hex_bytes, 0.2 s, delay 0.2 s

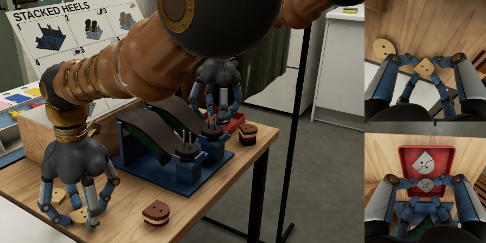R 94 478 1026, -8 99 -11, 22 -9 -97, 58, tips 0 -39 179, 41 0 178, 0 39 179, -39 0 178. L -215 510 617, 0 100 0, 82 1 57, 57, tips 0 38 179, 38 0 179, 0 -38 179, -38 0 179. Camera 529, 0 44 90, 100 1 0

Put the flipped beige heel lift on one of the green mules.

8008206E387D87682AB2C8008008008008008008008008008008008007FE803819800800800B57800800800800800800800800800800800800
